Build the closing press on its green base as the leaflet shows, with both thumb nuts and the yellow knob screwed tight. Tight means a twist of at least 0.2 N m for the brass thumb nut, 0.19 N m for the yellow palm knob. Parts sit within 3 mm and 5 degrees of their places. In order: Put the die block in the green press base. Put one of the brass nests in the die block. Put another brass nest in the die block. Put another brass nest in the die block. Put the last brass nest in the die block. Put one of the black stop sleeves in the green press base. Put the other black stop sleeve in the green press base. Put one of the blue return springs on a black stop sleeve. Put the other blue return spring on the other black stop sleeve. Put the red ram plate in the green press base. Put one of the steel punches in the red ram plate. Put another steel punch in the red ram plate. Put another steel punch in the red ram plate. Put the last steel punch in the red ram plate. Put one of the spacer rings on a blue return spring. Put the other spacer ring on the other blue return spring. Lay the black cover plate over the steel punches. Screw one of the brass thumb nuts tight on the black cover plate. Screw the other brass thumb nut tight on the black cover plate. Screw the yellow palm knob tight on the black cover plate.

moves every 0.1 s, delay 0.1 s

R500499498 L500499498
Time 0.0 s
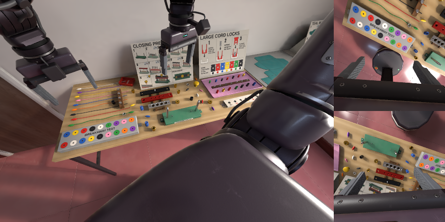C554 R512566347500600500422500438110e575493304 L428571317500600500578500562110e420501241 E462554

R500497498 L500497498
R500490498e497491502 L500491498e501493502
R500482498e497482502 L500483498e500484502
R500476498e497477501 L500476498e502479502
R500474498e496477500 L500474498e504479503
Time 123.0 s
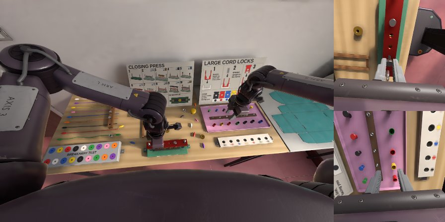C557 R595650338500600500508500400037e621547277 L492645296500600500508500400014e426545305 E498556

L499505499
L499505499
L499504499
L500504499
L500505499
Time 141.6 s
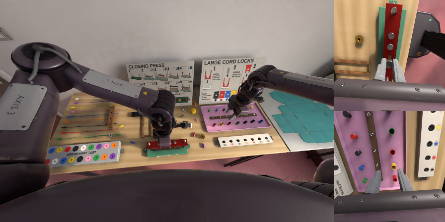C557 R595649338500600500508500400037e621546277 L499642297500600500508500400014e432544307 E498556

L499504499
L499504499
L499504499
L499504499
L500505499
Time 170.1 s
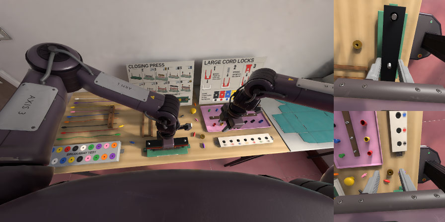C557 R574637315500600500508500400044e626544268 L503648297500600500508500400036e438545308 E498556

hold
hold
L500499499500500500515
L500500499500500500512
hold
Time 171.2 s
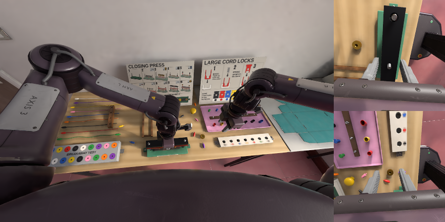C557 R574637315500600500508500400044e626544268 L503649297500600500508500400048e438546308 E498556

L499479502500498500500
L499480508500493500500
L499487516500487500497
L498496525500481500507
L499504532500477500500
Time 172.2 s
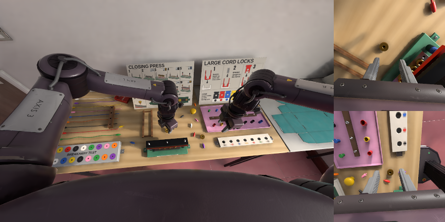C557 R574638315500600500508500400044e626545268 L503653319499600499559500419045e438551308 E498556

L498513510501492500500
L499506504500496500500
hold
hold
hold
L499499499501508500500
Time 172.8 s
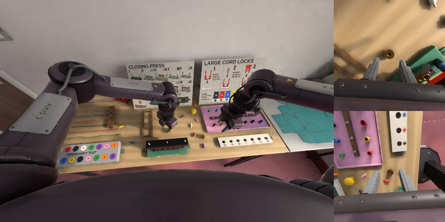C557 R574638315500600500508500400044e626545268 L503660324500600500570500429045e439556308 E498556

L499499499501518500500
L499499499500526500500e506491501
L500499500500531500500
L500500499500533500500
L500500499500532500500
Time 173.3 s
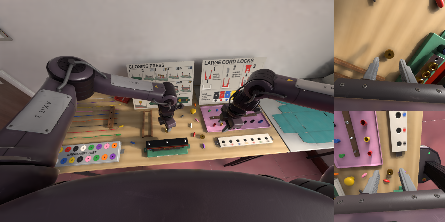C557 R574638315500600500508500400044e626545268 L503659325500600500540500408045e441553308 E498556

L499502499500525500500e507493501
L499507499500518499500
L499519499500510499500
L499528499500503500500
L499526499
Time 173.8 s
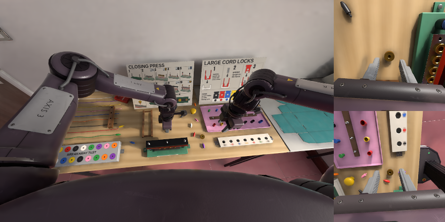C557 R574638315500600500508500400044e626545268 L503664325500600500499500400045e443552308 E498556

L499518499500500500460
L499509498500500500460
L499502499501500500460
L499500499
L499499499500499500465
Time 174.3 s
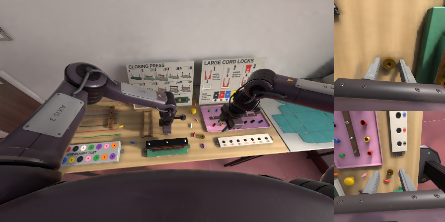C557 R574638315500600500508500400044e626545268 L503672324500600500499500400035e446557308 E498556

hold
hold
hold
hold
hold
R497501499500494500500 L499487499e500491501
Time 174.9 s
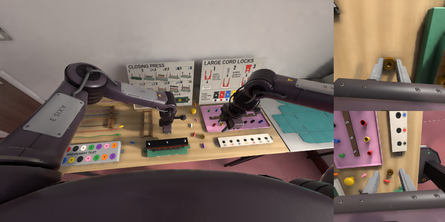C557 R574638315500600500508500400044e626545268 L503672324500600500500500400028e446558308 E498556

R495504499500486500500 L499473499e496481501
R494507499500478500500 L498463498500499499500e490475501
R492509498500472500500 L495459494500496500500
R490510498500469500500 L489465487500488500500
R490510499500467500500e494498512 L483474478500479500500
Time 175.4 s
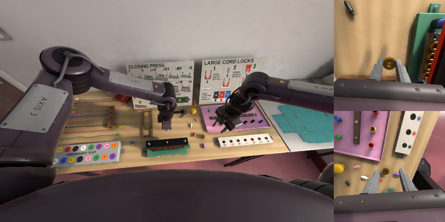C557 R571641314500600500544500410044e624545271 L502656323500600501505501400028e441547308 E498556

R490510499501467500500e492499512 L477477470500472500500
R490511498501467500500e493500511 L473476465499467500500
R491510498500467500500e493502511 L471475463499465500500
R491510499500466500500e491501513 L472476464500465500500
R491511498500466500500e493504511 L475485467499468500500
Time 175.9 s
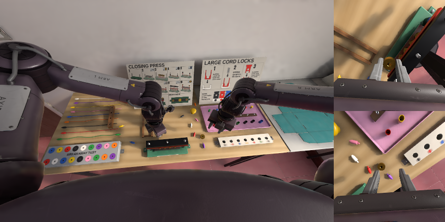C557 R566647314500600500589500454044e621544277 L489642306501600501559500419028e423543304 E498556

R490510499500467500500e494508510 L479492473499473501500
R491511499500467500500 L485498480499481501500
R491512499500467501500 L490502487500488500500
R490511499500467501500 L495502493500494500500
R491510499501467500500 L498501497
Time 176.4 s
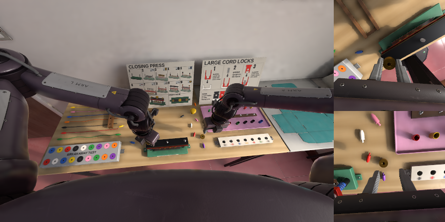C557 R561654314500600499599500516044e617548282 L480640295500600500585500447028e413543300 E498556

R492509499501469500500e494508508
R493508499500473500500
R494506498500480500500
R496503499500487500500
R498501499500493500500
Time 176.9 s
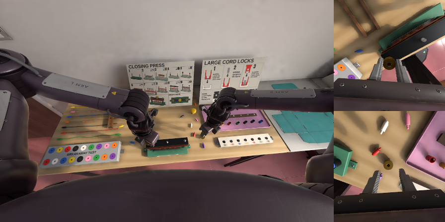C557 R558659314500600499580500561044e614550286 L480640295500600500585500447028e413544300 E498556

R499500499
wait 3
R499499499
hold
R499498499
hold
R499499499
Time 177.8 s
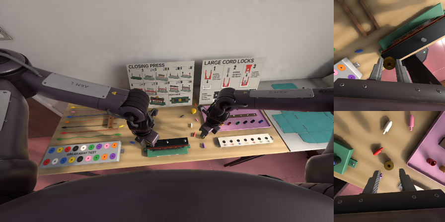C557 R558659314500600499577500564044e614550287 L480640295500600500585500447028e413544300 E498556

hold
hold
L499501499
L499502499
L500503499
L500503499
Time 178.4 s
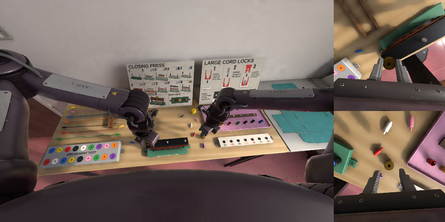C557 R557659314500600499577500564044e614550287 L480641295500600500585500447028e413544300 E498556

L499504499
L499504499
L499504498
L500504498
L500503499
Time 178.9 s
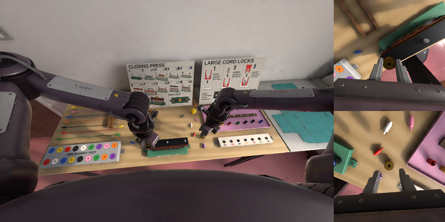C557 R557659314500600499577500564044e614550287 L480644295500600500585500447028e413546300 E498556

hold
L500501498
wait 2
L500501498500523500500e502494501
L500501498500547500500
L500501498500555500500
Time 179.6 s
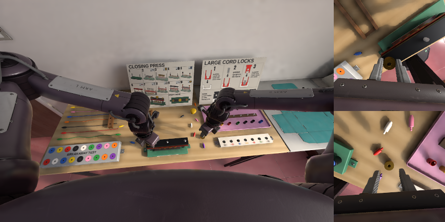C557 R557659314500600499577500564044e614550287 L480644295500600500577500436028e414545301 E498556

L500501498500556500500e504491501
L500501498500556500500
L500501498500557500500e505489501
L500501498500557500500
L500501498500556500500e507488501
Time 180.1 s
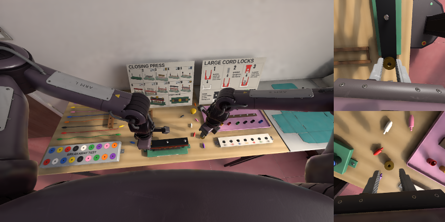C557 R557659314500600499577500564044e614550287 L480644295500600500483500401028e416540301 E498556

L500501498500556500500
L500501498500556500500
L500501498499556500500e508488500
L500501498500556500500
L500501498500556500500
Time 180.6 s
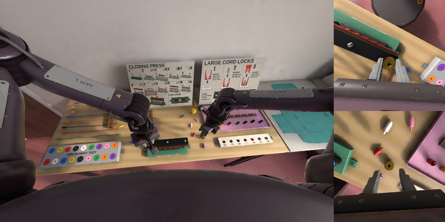C557 R557659314500600499577500564044e614550287 L480644295500600500406500467028e420533301 E498556

L500501498500556500500
L500501498500556500500e511488500
L500501498500557500500e505496501
L500501498500556500500
L500501498500556500500e503499501
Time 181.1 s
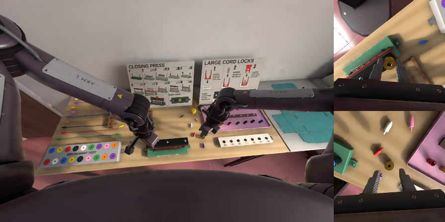C557 R557659314500600499577500564044e614550287 L480644295500600500425500566028e423528301 E498556

L500501498500556500500e500503501
L500501498500556500500
L500501498500556500500e501502500
L500501499500557500500e501502500
L500501499500556500500e500503501
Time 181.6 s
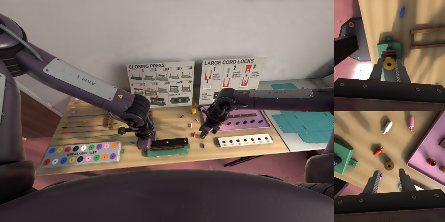C557 R557659314500600499577500564044e614550287 L480644295500600500520500598028e423527301 E498556

L500501499500556500500e500503501
L500501498500556500500
L500502498500552500514
L500502498500533500508
L500501498500512500500
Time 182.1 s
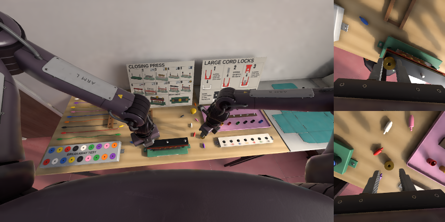C557 R557659314500600499577500564044e614550287 L480644295500600500595500533028e425525301 E498556

hold
hold
hold
hold
hold
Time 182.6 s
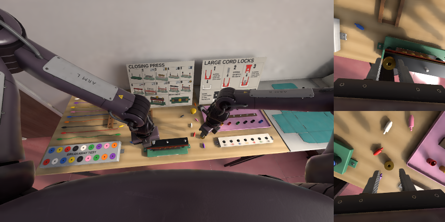C557 R557659314500600499577500564044e614550287 L480645295500600500597500522036e425525301 E498556

L499500499500496500500
L499500499500476500500
L499499499500454500500
L499499499500445500500
L499500499500443500500
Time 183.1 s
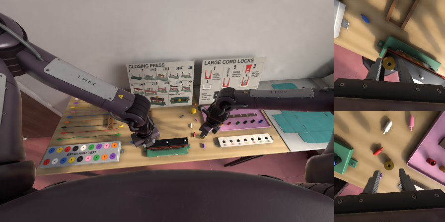C557 R557659314500600499577500564044e614550287 L480645295500600500583500555036e423528301 E498556

L499500499501443500500e492512501
L499500499501443500500
L500499498500443500500
L499500498500443500500
L499500499500444500500e495510500
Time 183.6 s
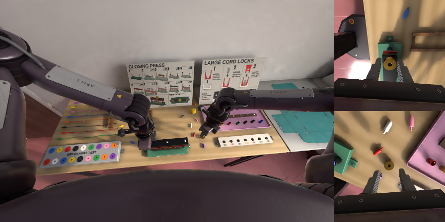C557 R557659314500600499577500564044e614550287 L480645295500600500490500599036e419535301 E498556

L500499499500443500500
L500499499501443500500
L499500499501443500500
L499500499500443500500e496509499
L500500499500443500500
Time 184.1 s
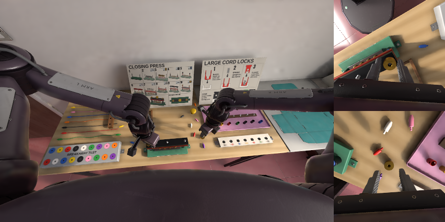C557 R557659314500600499577500564044e613550287 L480645295500600500407500538036e415542301 E498556

L500499499500443500500
L500499499500443500500
L499500499500443500500e498509499
L499500499500443500500
L499499499500443500500e501497500
